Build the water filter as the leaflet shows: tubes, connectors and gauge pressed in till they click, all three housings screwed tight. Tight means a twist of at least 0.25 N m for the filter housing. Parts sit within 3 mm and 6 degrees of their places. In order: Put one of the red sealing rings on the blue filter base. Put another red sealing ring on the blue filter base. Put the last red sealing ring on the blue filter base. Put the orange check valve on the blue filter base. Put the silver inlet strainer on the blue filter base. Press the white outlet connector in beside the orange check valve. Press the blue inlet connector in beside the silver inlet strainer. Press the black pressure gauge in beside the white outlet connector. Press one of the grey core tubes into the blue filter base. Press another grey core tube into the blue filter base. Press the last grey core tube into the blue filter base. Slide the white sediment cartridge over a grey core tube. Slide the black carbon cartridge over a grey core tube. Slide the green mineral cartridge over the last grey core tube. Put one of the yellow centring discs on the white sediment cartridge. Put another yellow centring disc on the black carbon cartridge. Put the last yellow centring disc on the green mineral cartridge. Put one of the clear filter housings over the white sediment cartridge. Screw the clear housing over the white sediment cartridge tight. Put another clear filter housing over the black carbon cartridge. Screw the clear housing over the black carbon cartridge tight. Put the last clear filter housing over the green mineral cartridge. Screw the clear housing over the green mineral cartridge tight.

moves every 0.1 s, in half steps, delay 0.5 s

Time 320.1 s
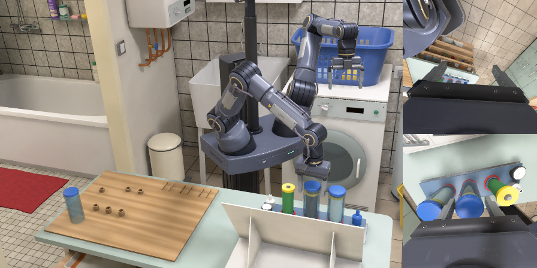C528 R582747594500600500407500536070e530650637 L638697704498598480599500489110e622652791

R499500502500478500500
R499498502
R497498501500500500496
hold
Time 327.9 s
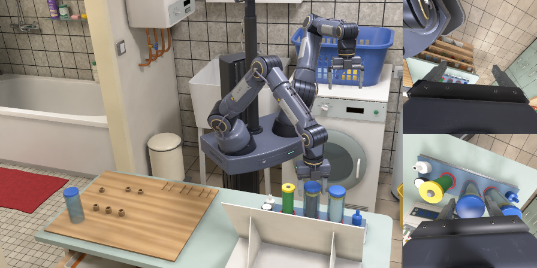C528 R583749594500600500599500511069e550649652 L638697704498598480599500489110e622652791

R499498502498392499500
R497498501498392499500
R496500502500394500500
R496500502500394500500
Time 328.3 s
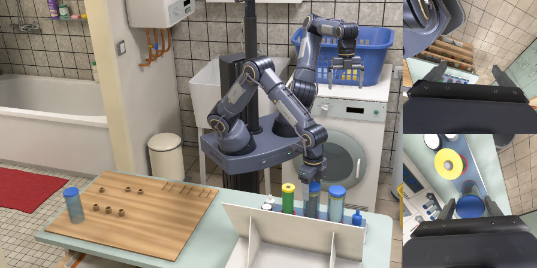C528 R582748594500600501560499580069e543648647 L638697704498598480599500489110e622652791

R499498502500396500500
R499498502500394500500
R497498501500392500500e479508484
R497498501500394500500
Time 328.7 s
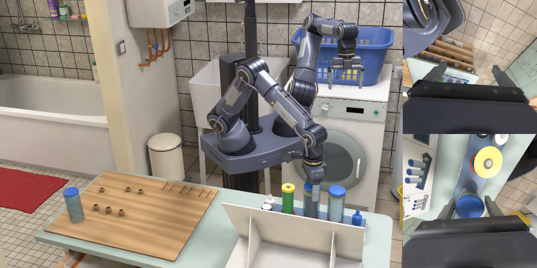C528 R583748594500600500482500598069e537648643 L638697704498598480599500489110e622652792

R499498502500392500500
R497498501501392498500
R497500501501392498500
R500500500498400499500
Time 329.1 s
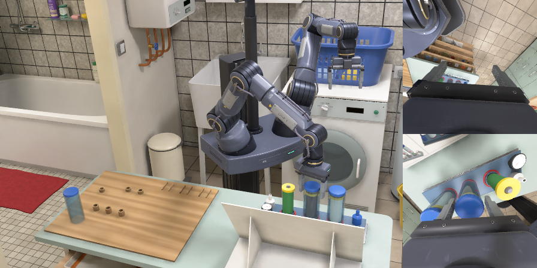C528 R582748594500600500416500554069e531650638 L638697704498598480599500489110e622652792

R499500502498436499500
hold
R499498502
R499498502500500500496
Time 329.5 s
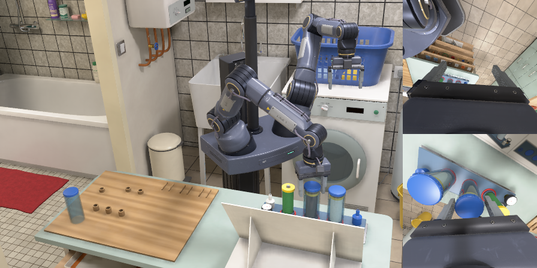C528 R582748594500600501403500476069e526652634 L638697704498598480599500489110e622652791

hold
hold
hold
hold
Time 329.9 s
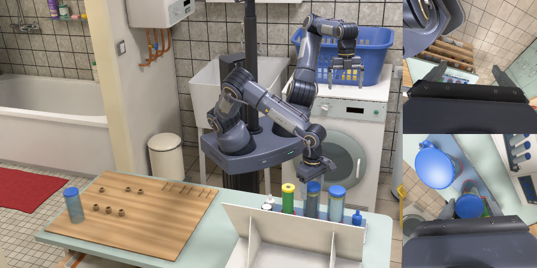C528 R583748594500600500419500441069e523654631 L638697704498598480599500489110e622652791

R497498501500502500496
hold
R499498502500500500496
hold
R497498501500500500496
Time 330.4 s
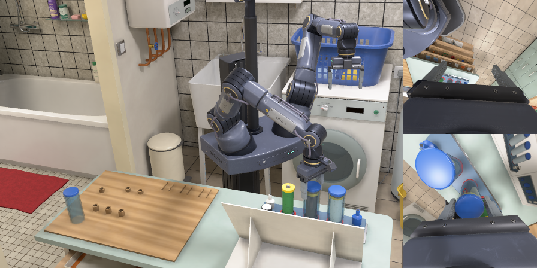C528 R583748594500600500419500441065e524654631 L638697704498598480599500489110e622652791

hold
R497500501500500500496
hold
hold
